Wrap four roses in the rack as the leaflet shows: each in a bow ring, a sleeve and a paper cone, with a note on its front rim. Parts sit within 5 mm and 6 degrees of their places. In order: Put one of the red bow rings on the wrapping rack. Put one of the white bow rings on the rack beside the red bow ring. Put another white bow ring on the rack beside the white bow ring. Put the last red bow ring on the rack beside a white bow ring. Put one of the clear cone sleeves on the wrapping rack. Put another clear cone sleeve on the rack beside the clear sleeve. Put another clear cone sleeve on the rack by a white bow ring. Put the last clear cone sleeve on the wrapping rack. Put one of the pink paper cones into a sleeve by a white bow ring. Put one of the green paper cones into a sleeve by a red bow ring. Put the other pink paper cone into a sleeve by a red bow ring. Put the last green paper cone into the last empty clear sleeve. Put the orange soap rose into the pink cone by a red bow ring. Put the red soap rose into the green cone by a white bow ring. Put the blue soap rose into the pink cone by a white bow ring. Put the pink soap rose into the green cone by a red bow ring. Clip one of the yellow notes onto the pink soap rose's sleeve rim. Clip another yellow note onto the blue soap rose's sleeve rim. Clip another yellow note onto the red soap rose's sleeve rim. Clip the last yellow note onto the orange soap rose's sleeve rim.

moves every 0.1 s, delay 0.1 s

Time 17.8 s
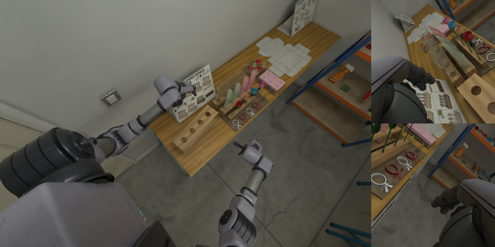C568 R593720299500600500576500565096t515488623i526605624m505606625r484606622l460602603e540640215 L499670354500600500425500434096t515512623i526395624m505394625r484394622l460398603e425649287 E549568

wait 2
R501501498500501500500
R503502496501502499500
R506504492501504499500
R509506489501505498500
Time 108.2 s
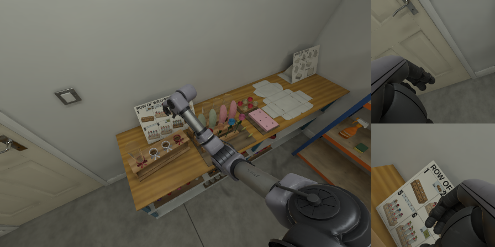C552 R480650386502600499422502562022t515528625i522566625m505566625r489540566l473537559e538631309 L380670217500600500574500433096t515512623i526395624m505394625r484394622l460398603e456648151 E452552

R539500530
R540499530500501500500
R540498530500502500500
R540499529
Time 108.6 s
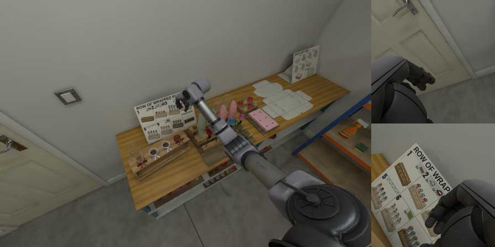C552 R497650399502600499423503564022t515528625i522566625m505566625r489540566l473537559e551626317 L380670217500600500574500433096t515512623i526395624m505394625r484394622l460398603e456648151 E452552

R539499528500501500500
R539499529500501500500
R540499530501502500500
R539499529501502500500
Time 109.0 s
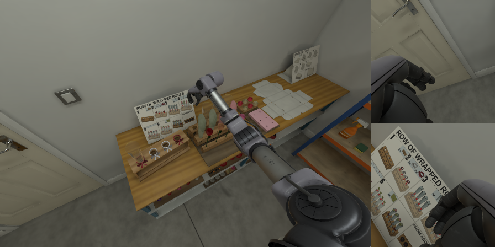C552 R514649411502600498424503565022t515528625i522566625m505566625r489540566l473537559e560618324 L380670217500600500574500433096t515512623i526395624m505394625r484394622l460398603e456648151 E452552

R535503526
R528509522500501500500
R520515515
R511518508
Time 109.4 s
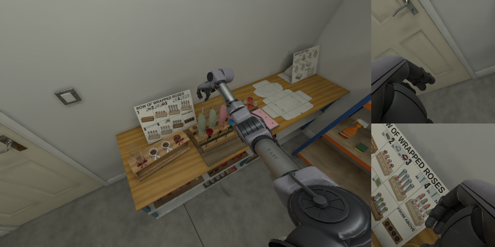C552 R528653422502600498425502566022t515528625i522566625m505566625r489540566l473537559e561609329 L380670217500600500574500433096t515512623i526395624m505394625r484394622l460398603e456648151 E452552

R504519503
R500516501
R500515500
R500515501
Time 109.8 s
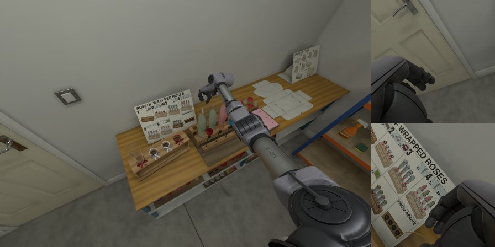C552 R529659423502600498425502566022t515528625i522566625m505566625r489540566l473537559e559608330 L380670217500600500574500433096t515512623i526395624m505394625r484394622l460398603e456648151 E452552

R500515500
R500512500
R500508500
R500504500
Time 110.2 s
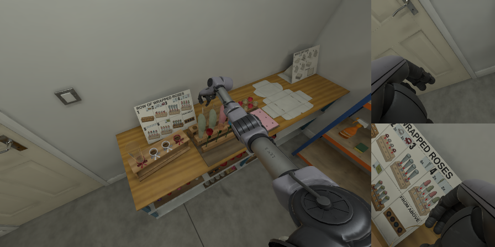C552 R530665423502600498425503567022t515528625i522566625m505566625r489540566l473537559e557608330 L380670217500600500574500433096t515512623i526395624m505394625r484394622l460398603e456648151 E452552

R500501500
hold
hold
Rt500504500i500498500m500496500
Rt500506500i500496500m500495500
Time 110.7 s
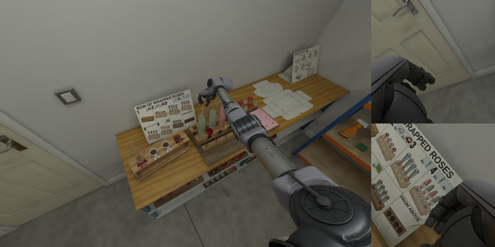C552 R530665423502600499425502567022t515528625i522566625m505566625r489540566l473537559e557608330 L380670217500600500574500433096t515512623i526395624m505394625r484394622l460398603e456648151 E452552

Ri500496500m500495500
Rt500505500i500496500m500494500
Rt500505500i500496500m500494500
Rt500505500i500496500m500494500
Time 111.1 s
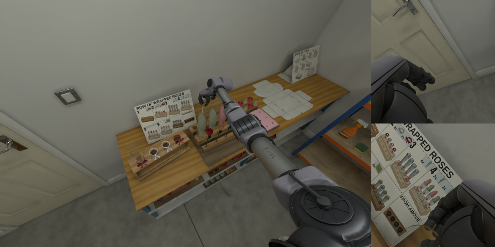C552 R530665423502600499425502567011t515534625i522561625m505559626r489540566l473537559e557608330 L380670217500600500574500433096t515512623i526395624m505394625r484394622l460398603e456648151 E452552

Rt500505500i500495500m500494500
Rt500505500i500495500
Rt500504500i500495500
Rt500502499
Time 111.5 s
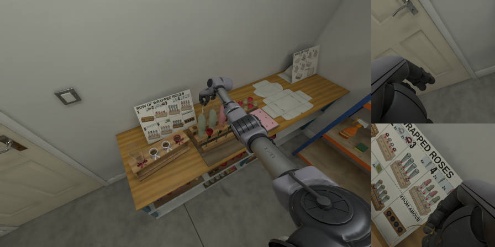C552 R530665423502600499425502567000t515540625i521556625m505552626r489540566l473537559e557608330 L380670217500600500574500433096t515512623i526395624m505394625r484394622l460398603e456648151 E452552

Rt500506498i500498499m500497498r500500499
Rt501510496i500497498m500494497r500500497l500500498
Rt501511496i500497498
Ri500496498r500500497l500500497
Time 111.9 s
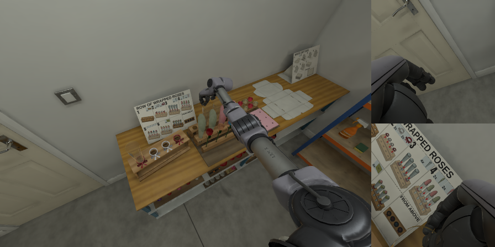C552 R530665423502600499425502567000t515542624i521554625m505551625r489540565l473537559e557608330 L380670217500600500574500433096t515512623i526395624m505394625r484394622l460398603e456648151 E452552

Ri500495498r500500497
Rr500500497l500500498
Rr500500497l500500498
hold
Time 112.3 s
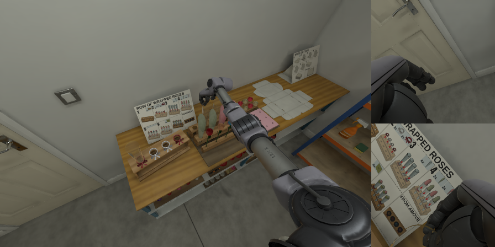C552 R530665423502600499425502567000t515542624i521555625m505551625r489540561l473538556e557608330 L380670217500600500574500433096t515512623i526395624m505394625r484394622l460398603e456648151 E452552

Rm500494497r500501497l500501498
R500498500
R500495500r500501498l500501498
R500491500
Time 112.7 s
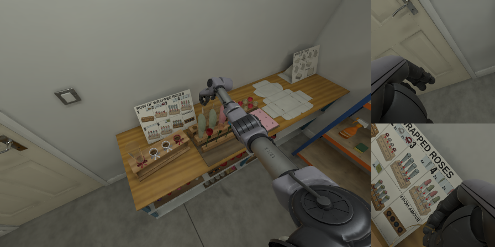C552 R529665423502600499425502567000t515542624i521555625m505551625r488541557l473538553e557608330 L380670217500600500574500433096t515512623i526395624m505394625r484394622l460398603e456648151 E452552

R500488500r500501499l500501498
R501486500
R501483500
R500480500
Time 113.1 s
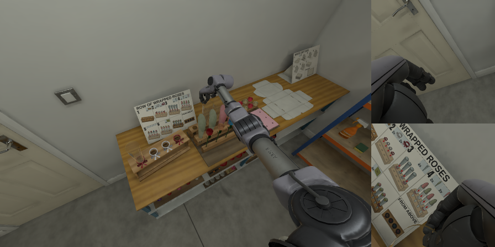C552 R530659423502600499425502567000t515542624i521555625m505551625r488542556l472539551e559608329 L380670217500600500574500433096t515512623i526395624m505394625r484394622l460398603e456648151 E452552

R500476500
R501472500
R500471501
R499470500
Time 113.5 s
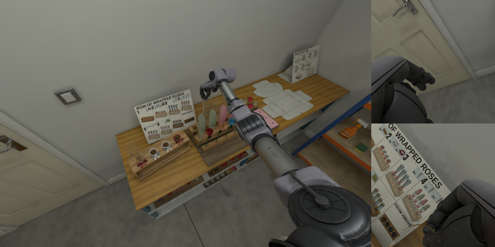C552 R530650423502600499425502567000t515542624i521555625m505551625r488542556l472539551e562608330 L380670217500600500574500433096t515512623i526395624m505394625r484394622l460398603e456648151 E452552

R498470499
R494473495
R486478489
R479484483
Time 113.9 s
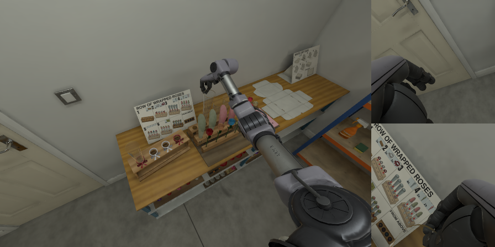C552 R529638422502600499425502567000t515542624i521555625m505551625r488542556l472539551e563605331 L380670217500600500574500433096t515512623i526395624m505394625r484394622l460398603e456648151 E452552

R473490480500499500500
R471493480500498500500
R471494480
R471494479499499500500
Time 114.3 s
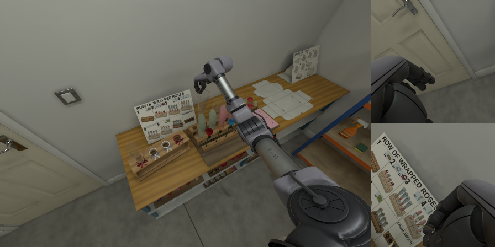C552 R518633415502600499425502566000t515542624i521555625m505551625r488542556l472539551e562610329 L380670217500600500574500433096t515512623i526395624m505394625r484394622l460398603e456648151 E452552

R471495477499498500500
R470496477
R470497478
R469497478500498500500
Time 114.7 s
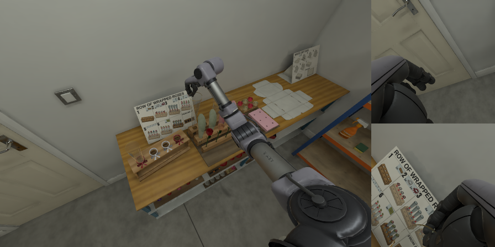C552 R506630405502600499423503564000t515542624i521554625m505551625r488542556l472539551e556615326 L380670217500600500574500433096t515512623i526395624m505394625r484394622l460398603e456648151 E452552

R468498477
R467498476500498500500
R468500476
R468501475499499500500
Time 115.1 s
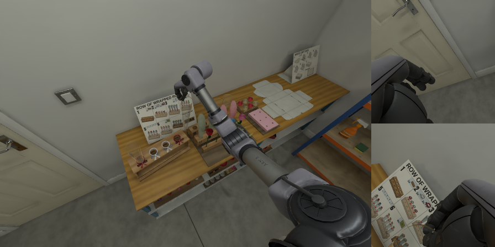C552 R492629395502600499422502562000t515542624i521554625m505551625r488542556l472539551e547620321 L380670217500600500574500433096t515512623i526395624m505394625r484394622l460398603e456648152 E452552

R468501475499498500500
R467500475
R467501475500498500500
R468501475
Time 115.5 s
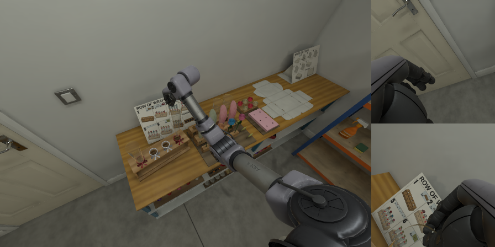C552 R478630384502600499421503561000t515542624i521554625m505551625r488542556l472539551e534624315 L380670217500600500574500433096t515512623i526395624m505394625r484394622l460398603e456648152 E452552

R468500475500498500500
R468500476
R467500475500499500500
R468501475500499500500
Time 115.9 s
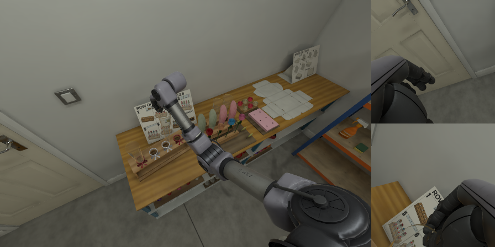C552 R464630374502600499419502559000t515542624i521554625m505551625r488542556l472539551e522625307 L380670217500600500574500433096t515512623i526395624m505394625r484394622l460398603e456648152 E452552

R471501478500498500500
R473501480
R476500482500499500500
R479500484500499500500
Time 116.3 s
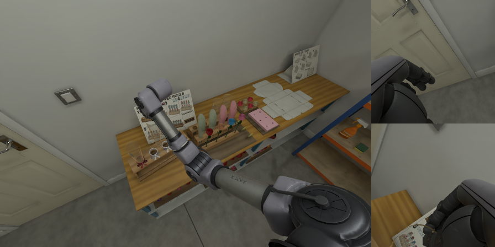C552 R451630364502600499418502557000t515542624i521554625m505551625r488542556l472539551e511625298 L380670217500600500574500433096t515512623i526395624m505394625r484394622l460398603e456648152 E452552

R483501488
R487501491
R491501493
R494501495500499500500
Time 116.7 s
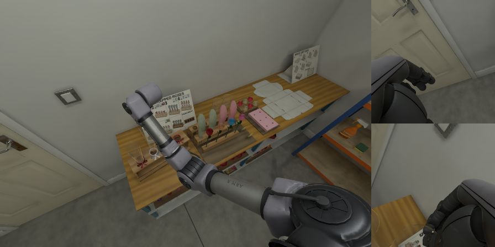C552 R444630358502600499418502557000t515542624i521554625m505551625r488542556l472539551e505624293 L380670217500600500574500433096t515512623i526395624m505394625r484394622l460398603e456648151 E452552

hold
hold
hold
R500503501500499500500
R499507501500498500500
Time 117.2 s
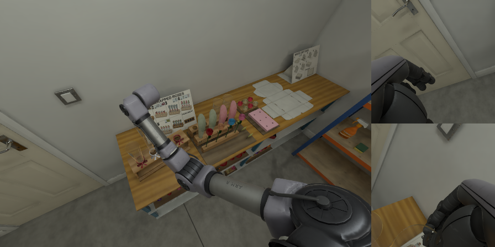C552 R442631357502600499417503556000t515542624i521554625m505551625r488542556l472539551e504623292 L380670217500600500574500433096t515512623i526395624m505394625r484394622l460398603e456648151 E452552

R499511501500497499500
R500514502500496499500
R500516502500496500500
R500517501501498500500
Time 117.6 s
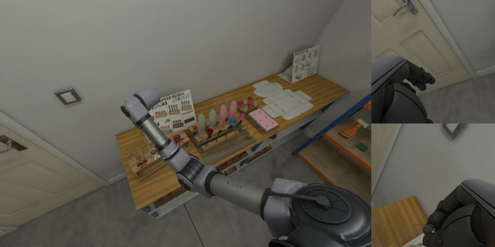C552 R442635358503600499415503552000t515542624i521554625m505551625r488542556l472539551e505624292 L380670217500600500574500433096t515512623i526395624m505394625r484394622l460398603e456648151 E452552

R500520500
R500521500
R500521500
R500521500
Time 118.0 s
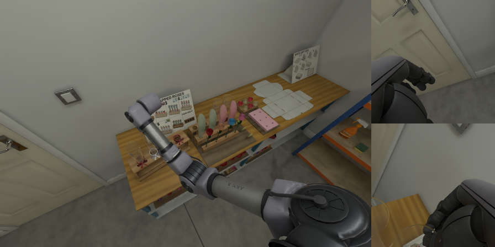C552 R442643358504600500414503551000t515542624i521554625m505551625r488542556l472539551e507627291 L380670217500600500574500433096t515512623i526395624m505394625r484394622l460398603e456648151 E452552

R500520500
R500517500
R500514500
R500510500
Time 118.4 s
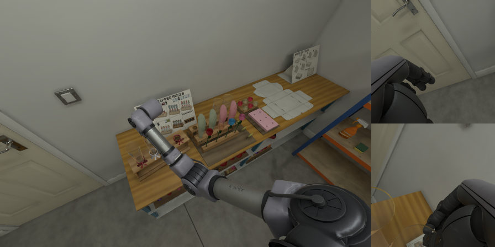C552 R442652358504600500414503551000t515542624i521554625m505551625r488542556l472539551e510630289 L380670217500600500574500433096t515512623i526395624m505394625r484394622l460398603e456648151 E452552

R500505500
R500501500
hold
hold
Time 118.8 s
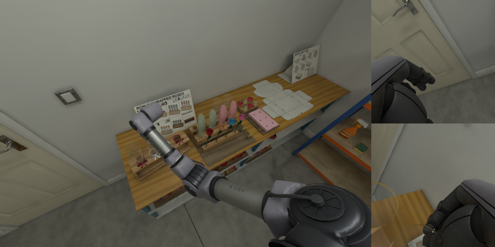C552 R442654358504600500414503551000t515542624i521554625m505551625r488542556l472539551e510631289 L380670217500600500574500433096t515512623i526395624m505394625r484394622l460398603e456648151 E452552

R500501500
R500503500
R500505500
R500506500
R500506500
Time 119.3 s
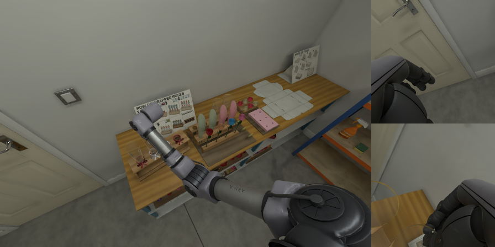C552 R442655358503600500414503551000t515542624i521554625m505551625r488542556l472539551e510631288 L380670217500600500574500433096t515512623i526395624m505394625r484394622l460398603e456648151 E452552

R500506500
R500505500
R500505500
R500505500
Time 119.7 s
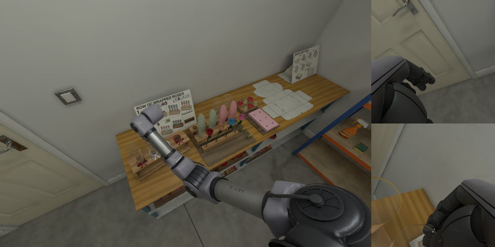C552 R442658358504600500414503551000t515542624i521554625m505551625r488542556l472539551e511631288 L380670217500600500574500433096t515512623i526395624m505394625r484394622l460398603e456648151 E452552

R500505500
R500506500
R500506500
R500506500
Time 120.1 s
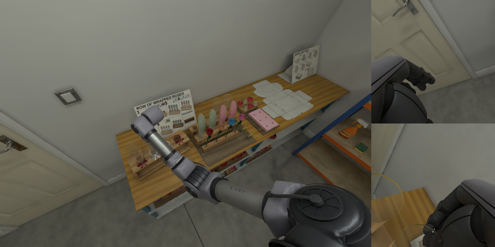C552 R442660358504600500414503551000t515542624i521554625m505551625r488542556l472539551e511632288 L380670217500600500574500433096t515512623i526395624m505394625r484394622l460398603e456648151 E452552

R500505500
R500505500
R500505500
R500505500
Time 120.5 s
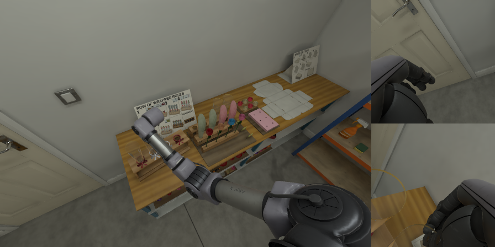C552 R442663358504600500414503551000t515542624i521554625m505551625r488542556l472539551e512633287 L380670217500600500574500433096t515512623i526395624m505394625r484394622l460398603e456648151 E452552

R500500500
hold
hold
hold
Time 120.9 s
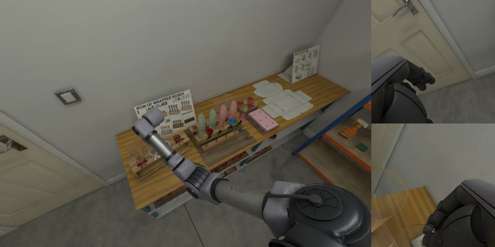C552 R442663358504600500414503551000t515542624i521554625m505551625r488542556l472539551e512633287 L380670217500600500574500433096t515512623i526395624m505394625r484394622l460398603e456648151 E452552

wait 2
Rt500508497r500501500l500501500
Rt500504499i500498500m500497499
Rt500501500i500501500m500501500r500499500l500499500
Rt500499500r500499500l500499500
hold
Rt500499500i500501500m500501500
Rt500498500i500502500m500502500
Rt500494500i500505500m500506500r500500501l500500501
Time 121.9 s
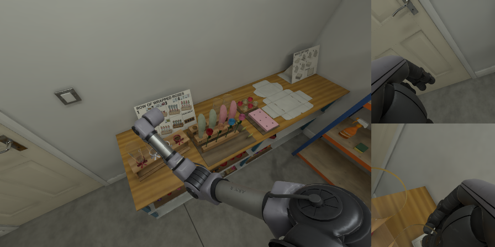C552 R442663358504600500414503551000t515540624i521557625m505553626r488542556l472539551e512633287 L380670217500600500574500433096t515512623i526395624m505394625r484394622l460398603e456648151 E452552

Rt500491500i501509500m500510500r500499505l500499504
Rt500490500i501510500m500511500r500499505l501498505
Rt500493500r500499506l500499505
Ri500502500r500499505l500500504
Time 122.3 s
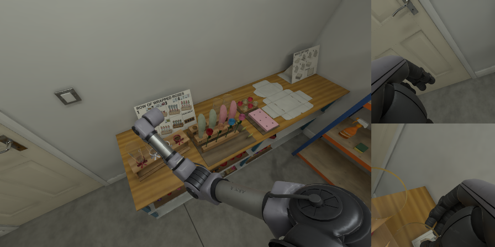C552 R442663358504600500414503551020t515530624i522566625m505564625r488541561l473538555e512633287 L380670217500600500574500433096t515512623i526395624m505394625r484394622l460398603e456648151 E452552

Ri500499501r500499504l500500503
hold
Ri500499500r500500501l500500501
R500497500
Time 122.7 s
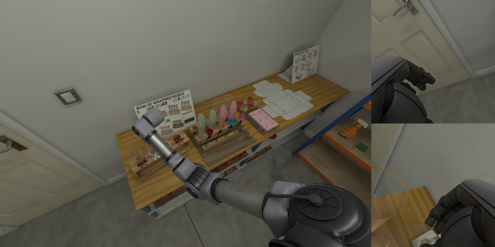C552 R442663358504600500414503551023t515528624i522566626m505566625r489540565l473538559e512633287 L380670217500600500574500433096t515512623i526395624m505394625r484394622l460398603e456648151 E452552

R500492500
R500487500
R500484500
R501482501
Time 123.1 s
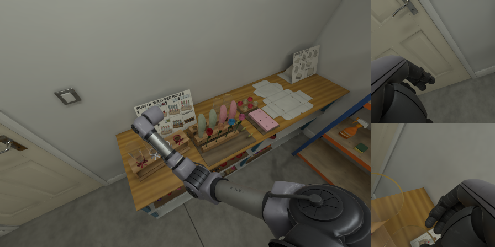C552 R442658358503600500414503551023t515528624i522566625m505566625r489540566l473538559e511632288 L380670217500600500574500433096t515512623i526395624m505394625r484394622l460398603e456648151 E452552

R503480503
R510483509
R519488516499501500500
R529494523499502500500
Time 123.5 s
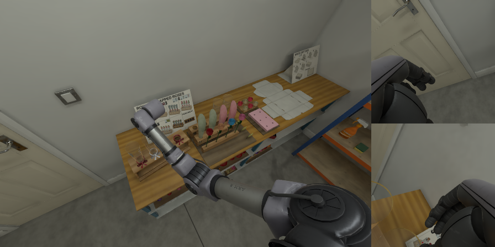C552 R445652361503600500414503551023t515528624i522566625m505566625r489540566l473538559e511630290 L380670217500600500574500433096t515512623i526395624m505394625r484394622l460398603e456648151 E452552

R534498527500503500500
R537501529500504500500
R539501532500504500500
R538501532500503500500
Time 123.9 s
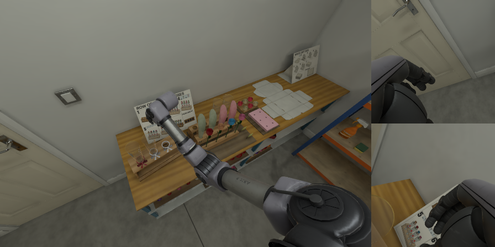C552 R459651372503600499417503555023t515528624i522566625m505566625r489540566l473538559e521631299 L380670217500600500574500433096t515512623i526395624m505394625r484394622l460398603e456648151 E452552

R538501531500503500500
R538501530500503500500
R539501530500503501500
R537501530500503501500
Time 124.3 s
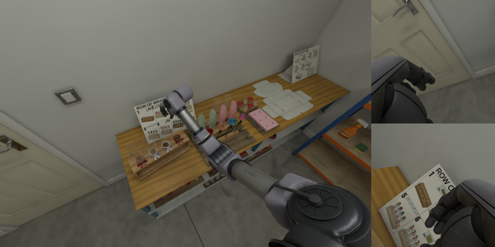C552 R478651387503600499419503559023t515528624i522566625m505566625r489540566l473538559e538629311 L380670217500600500574500433096t515512623i526395624m505394625r484394622l460398603e456648151 E452552

R538502530500504500500
R538501531500504500500
R539501531500503500500
R535500529500503500500
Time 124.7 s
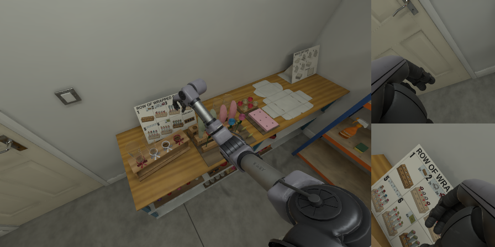C552 R492652399503600499422503563023t515528624i522566625m505566625r489540566l473538559e547626317 L380670217500600500574500433096t515512623i526395624m505394625r484394622l460398603e456648151 E452552

R534500527500503500500
R529500523500503500500
R523501519
R517501513500501500500
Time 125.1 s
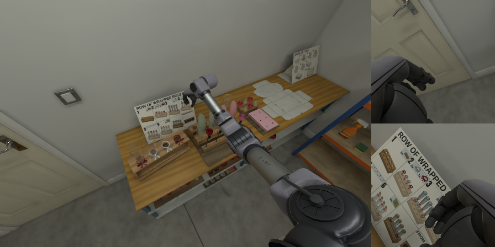C552 R506652410502600498425503566023t515528624i522566625m505566625r489540566l473538559e553619322 L380670217500600500574500433096t515512623i526395624m505394625r484394622l460398603e456648151 E452552

R512500509
R506500505501501500500
hold
R501500500
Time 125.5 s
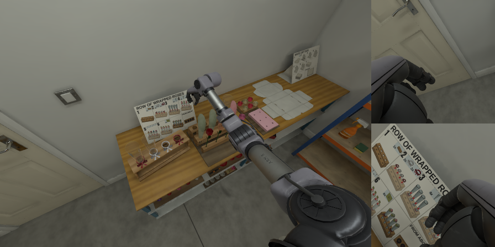C552 R510652413502600499426503567023t515528624i522566625m505566625r489540566l473538559e555617324 L380670217500600500574500433096t515512623i526395624m505394625r484394622l460398603e456648151 E452552

hold
hold
B498496500
B495485500
B489470500
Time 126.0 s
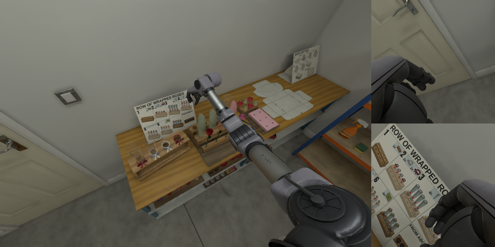C552 R511652413502600499426503567023t515528624i522566625m505566625r489540566l473538559e558617326 L380670218500600500574500433096t515512623i526395624m505394625r484394622l460398603e458648153 E452552

R503499502500500500500 B484457500
B481450500
B480446500
B481446500
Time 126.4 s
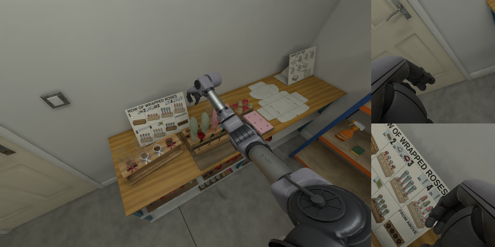C552 R518655417502600499424503565023t515528624i522566625m505566625r489540566l473538559e567620331 L391673219500600500576500435096t515512623i526395624m505394625r484394622l460398603e471651156 E452552

B483452500
B486463500
B491477500
B497490500
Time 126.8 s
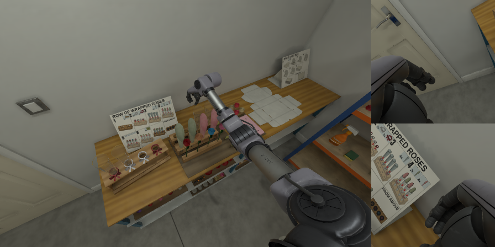C552 R516653416502600499426503567023t515528624i522566625m505566625r489540566l473538559e561618327 L385672220500600500574500433096t515512623i526395624m505394625r484394622l460398603e462650154 E452552

hold
hold
hold
hold
